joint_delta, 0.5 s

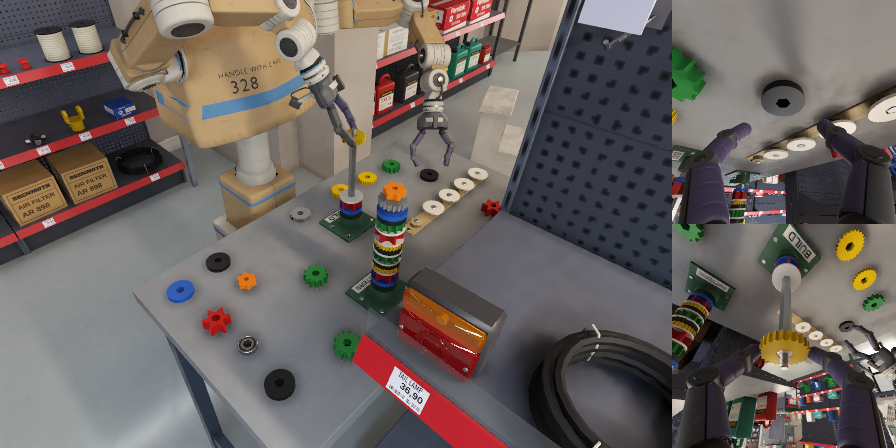R joints 125 5 -99 109 -61 2 71, 393 17 275, 40 31 -86, -62 79 0, 51, tips 0 -34 146, 0 34 146. L joints 97 71 -122 106 -35 0 -12, 413 365 55, 36 -34 -87, 69 72 0, 74, tips 0 46 146, 0 -45 147. Torso joints 580. Base. Camera 987 -646 754, -53 55 -65, 71 70 1

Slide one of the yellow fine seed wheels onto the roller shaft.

R467493481513510456504485t500509498i500487498 L500500500500500500500501t500500500i500499500
